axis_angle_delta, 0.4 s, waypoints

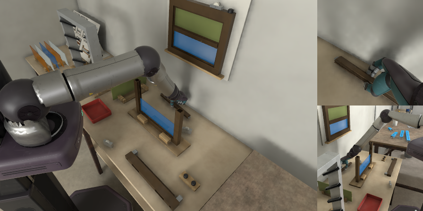R 592 405 28, -11 18 -98, 85 53 0, 21, tips 16 27 124, 23 65 124, 6 60 125, -10 40 60, -21 40 54. Camera 316 -446 845, 15 72 -68, 98 -20 0

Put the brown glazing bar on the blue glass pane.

position: -0.1 0.0 2.4; rotation: -0.66 0.59 0.46 0.1; gripper: 0.5; thumb: 0.0 2.2 -0.7; index: -0.1 -0.8 -0.2; middle: -0.1 -1.5 -0.7; ring: 0.0 0.2 -0.4; little: 0.0 0.1 -0.3
